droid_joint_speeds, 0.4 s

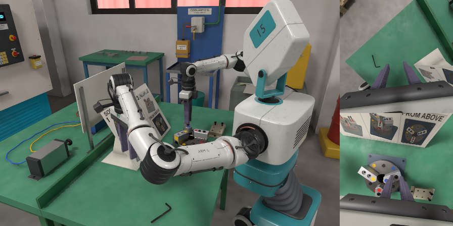R joints 120 7 -103 80 121 -87 49, 443 16 140, 0 0 -100, 35 -94 0, 23. L joints 136 74 -107 97 106 -115 -75, 379 440 198, 0 0 -100, 99 -16 0, 50. Torso joints 279. Base. Camera -234 885 697, 61 -67 -42, -74 -67 -2

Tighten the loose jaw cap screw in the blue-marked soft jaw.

[-0.19, 0.06, 0.26, 0.01, -0.24, -0.19, -2.05, 0.82, 0.00, 0.00, 0.00, 0.00, 0.00, 0.00, 0.00, 0.61, -0.001, 0.000, 0.000, 0.000]
